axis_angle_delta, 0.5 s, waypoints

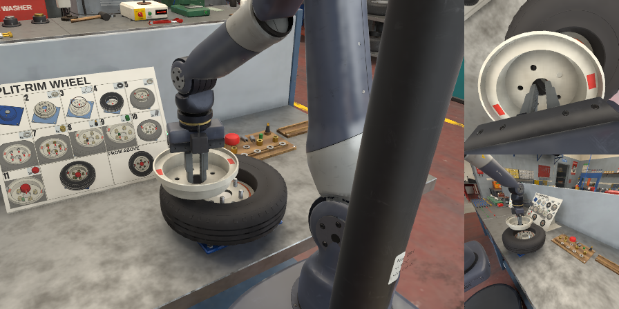R 428 65 129, 1 0 -100, -30 -95 -1, 18. Base. Camera -207 404 573, 73 -49 -48, -55 -83 2

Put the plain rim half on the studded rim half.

position: -0.9 -6.4 -1.8; rotation: -0.01 0.02 1.00 12.4; gripper: 2.6
base: 0.0 0.0 0.0
